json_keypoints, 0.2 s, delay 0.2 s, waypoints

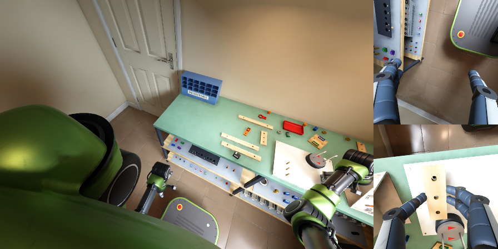R 589 -566 868, -1 0 -100, 1 100 0, 34, tips 0 -25 145, 12 26 146, -12 26 146. L 204 240 705, 25 4 -97, -95 -15 -26, 126, tips 0 75 145, 12 -74 147, -12 -74 147. Base. Camera 99 33 1577, 54 28 -79, 46 -89 0
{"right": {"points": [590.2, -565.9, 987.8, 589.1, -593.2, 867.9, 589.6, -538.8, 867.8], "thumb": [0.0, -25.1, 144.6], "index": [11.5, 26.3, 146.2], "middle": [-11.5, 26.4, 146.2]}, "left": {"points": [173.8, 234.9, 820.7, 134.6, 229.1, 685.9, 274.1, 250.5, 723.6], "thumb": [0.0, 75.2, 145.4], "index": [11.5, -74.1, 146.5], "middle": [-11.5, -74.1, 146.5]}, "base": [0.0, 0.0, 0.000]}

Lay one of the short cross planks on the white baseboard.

{"right": {"points": [590.7, -565.7, 982.6, 589.7, -585.7, 862.6, 590.0, -546.0, 862.5], "thumb": [0.0, -9.0, 139.5], "index": [11.5, 12.1, 142.7], "middle": [-11.5, 12.3, 142.7]}, "left": {"points": [173.2, 234.4, 820.4, 135.1, 229.0, 685.3, 274.3, 250.3, 724.2]}}
